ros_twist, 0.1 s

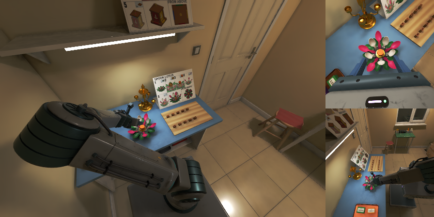R 514 86 999, 43 -38 -82, -66 -76 0, 80. Base. Camera -3 117 1628, 63 -28 -72, -41 -91 0

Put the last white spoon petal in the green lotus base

finished: true
